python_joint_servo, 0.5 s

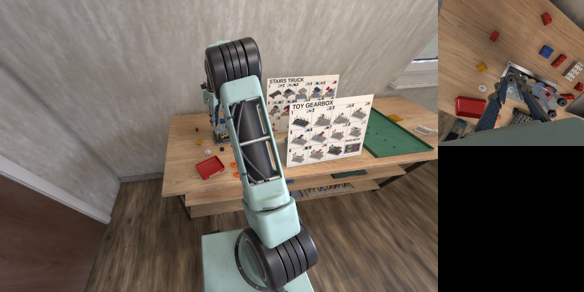R joints -15 41 -16 73 11 67 130, 622 59 107, 0 0 -100, 75 -66 0, 23. Torso joints 229. Base. Head -8 48. Camera -2 124 603, 66 -9 -74, -14 -99 0
arm.servo_j([-0.262, 0.719, -0.272, 1.278, 0.196, 1.165, 2.274])
arm.gripper.move(0.023)
torso.move(0.229)
base.move(0.000, 0.000, 0.000)
head.move(-0.138, 0.836)

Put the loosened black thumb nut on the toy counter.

arm.servo_j([-0.139, 0.706, -0.068, 1.274, 0.051, 1.160, 1.385])
arm.gripper.move(0.010)
head.move(-0.136, 0.834)
